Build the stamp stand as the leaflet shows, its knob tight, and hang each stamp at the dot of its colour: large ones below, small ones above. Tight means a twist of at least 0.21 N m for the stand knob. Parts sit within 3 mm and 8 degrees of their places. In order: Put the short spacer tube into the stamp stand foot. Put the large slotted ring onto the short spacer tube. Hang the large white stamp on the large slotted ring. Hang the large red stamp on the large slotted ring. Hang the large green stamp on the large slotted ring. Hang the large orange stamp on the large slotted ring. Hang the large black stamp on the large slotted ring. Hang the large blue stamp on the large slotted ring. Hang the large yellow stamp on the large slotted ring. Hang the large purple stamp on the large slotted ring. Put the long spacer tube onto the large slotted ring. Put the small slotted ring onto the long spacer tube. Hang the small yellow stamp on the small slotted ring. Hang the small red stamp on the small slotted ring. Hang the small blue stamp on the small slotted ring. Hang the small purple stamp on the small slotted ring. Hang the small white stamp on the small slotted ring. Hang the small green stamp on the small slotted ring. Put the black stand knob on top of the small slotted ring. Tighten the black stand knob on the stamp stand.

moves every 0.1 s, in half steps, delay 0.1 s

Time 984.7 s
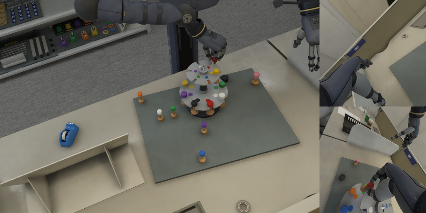C551 R532704475502600499598498482007t515530624i516560625m506545562r490542556l478542551e430634471 L601685448500600500479500598096t515512623i521394624m504394625r487393622l472396602e637678529

R484500482
R485500484
R492502490
R497506497
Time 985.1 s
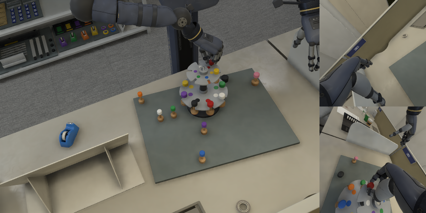C551 R528704472502600499598498482007t515530624i516560625m506545562r490542556l478542551e426635472 L601685448500600500479500598096t515512623i521394624m504394625r487393622l472396602e637678529

hold
R500502500
hold
hold
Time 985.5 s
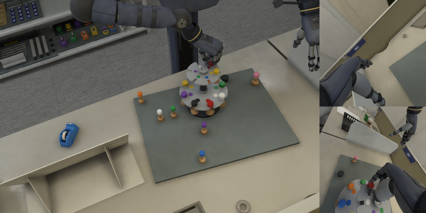C551 R528705471502600499598498482007t515530624i516560625m506545562r490542556l478542551e426635472 L601685448500600500479500598096t515512623i521394624m504394625r487393622l472396602e637678529

Rt501510498i501490497r500501500
Rt500503499i500497499
Rt500499500i500501500r500499500
Rt500498500i500502500r500499500
Rt500497500i500503500
